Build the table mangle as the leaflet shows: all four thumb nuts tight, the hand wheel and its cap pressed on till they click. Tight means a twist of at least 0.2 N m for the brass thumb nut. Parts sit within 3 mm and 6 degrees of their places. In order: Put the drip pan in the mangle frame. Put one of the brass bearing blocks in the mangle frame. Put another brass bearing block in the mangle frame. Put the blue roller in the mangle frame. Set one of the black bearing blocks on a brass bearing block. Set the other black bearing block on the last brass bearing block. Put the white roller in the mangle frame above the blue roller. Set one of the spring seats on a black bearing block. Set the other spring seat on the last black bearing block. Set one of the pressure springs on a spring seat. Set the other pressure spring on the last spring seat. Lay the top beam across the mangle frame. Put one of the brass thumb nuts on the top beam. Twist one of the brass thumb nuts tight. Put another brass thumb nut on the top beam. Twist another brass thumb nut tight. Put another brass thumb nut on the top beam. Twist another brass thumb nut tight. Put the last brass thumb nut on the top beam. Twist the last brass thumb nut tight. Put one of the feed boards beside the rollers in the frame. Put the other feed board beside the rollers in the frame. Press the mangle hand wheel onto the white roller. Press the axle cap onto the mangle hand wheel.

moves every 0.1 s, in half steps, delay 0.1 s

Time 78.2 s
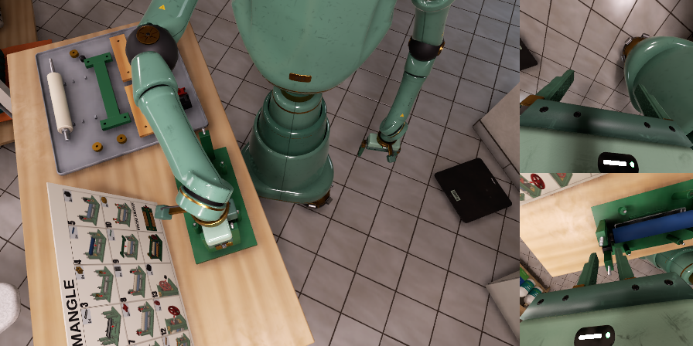C566 R481687302500600500470500595031e454626369 L618817413500600500402500518110e624695440

R480414555504498493522e431444526
R468430588506498486500e395450549
R457454612508498482500
R454474623510498479500
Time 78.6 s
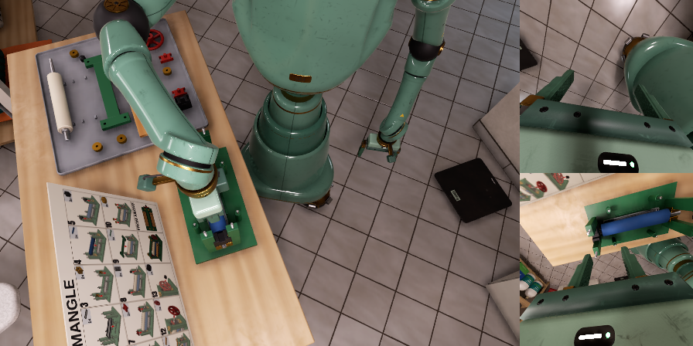C566 R478670312505600502469500595052e440615375 L618817413500600500402500518110e624695440

R455494627512498478500
R458504628512498478500
R458514628512498478500
R458522628513498476500
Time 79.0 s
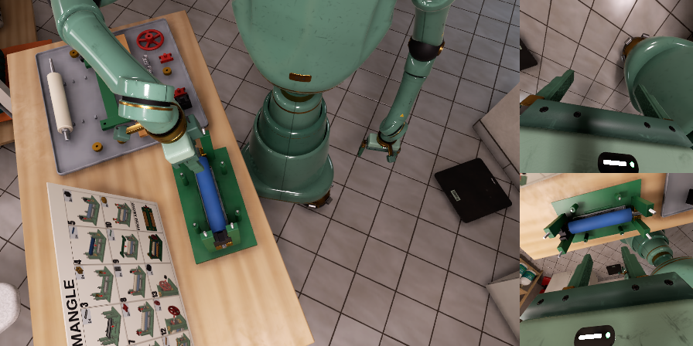C566 R469667338519598507467500595053e417615393 L618817413500600500402500518110e624695440

R457528626512498475500
R457532623512496475500
R458538622511496476500
R461544619511498476500
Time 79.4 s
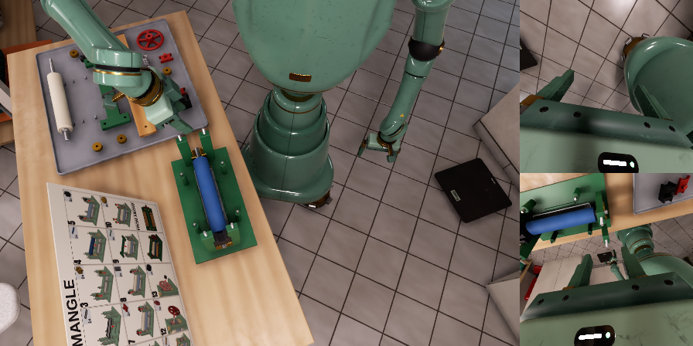C566 R460673364535593513466500594053e402621417 L618816413500600500402500518110e624695440

R461552616511498476500
R461558614509498478500
R462568608509498480500
R465576602508498482500
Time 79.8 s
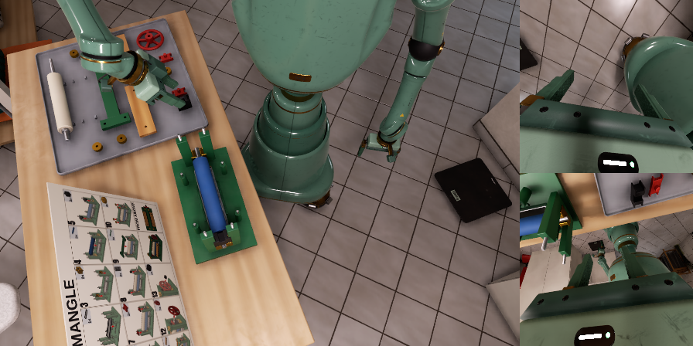C566 R453683388550585519464500593053e398626443 L618816413500600500402500518110e624695440

R469582587508498485500
R477584566506498489500
R485578542504500493500
R491562522
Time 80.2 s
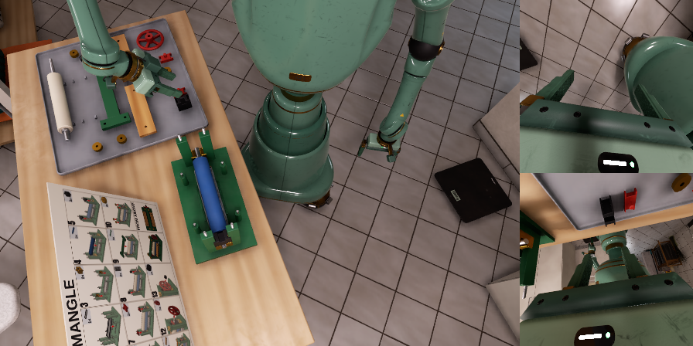C566 R447700406559577523463500593053e399626456 L618816413500600500402500518110e624695440

R495540510500500500500
hold
R499504501
R500500500499500501500
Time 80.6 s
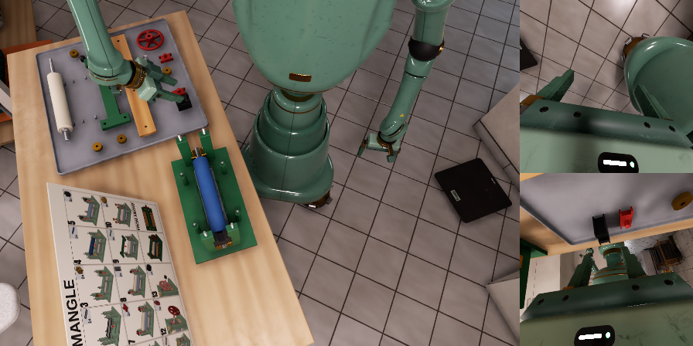C566 R446709409560576524463500593053e399627454 L618816413500600500402500518110e624695440

hold
hold
R500512497500500500481
R500528497501498501500
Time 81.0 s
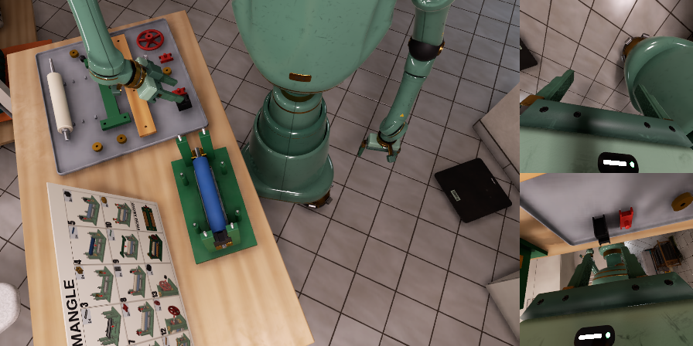C566 R446709409560577523463501593053e399627455 L618816413500600500402500518110e624695440

R500538497
R499540499
R500538500
R500530503
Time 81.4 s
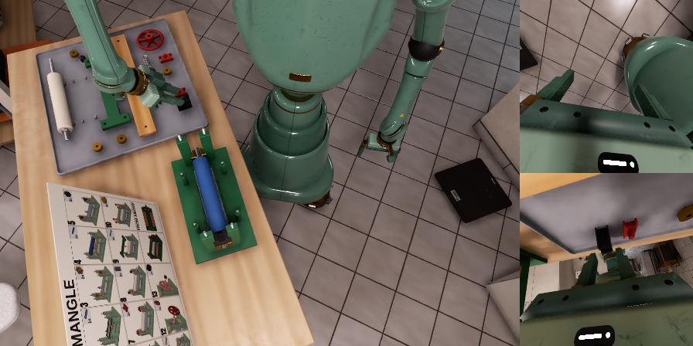C566 R446716408559577525462500592034e398630450 L618817413500600500402500518110e624695440

R500522500
R500516500
hold
hold
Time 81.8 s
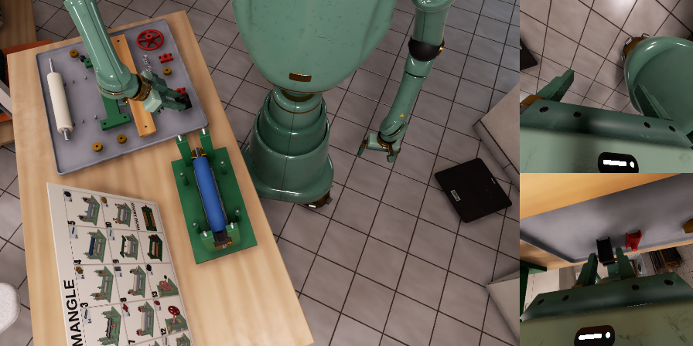C566 R446722408559577525462500592034e398631447 L618816413500600500402500518110e624695440

hold
R500500500500500500493
hold
hold
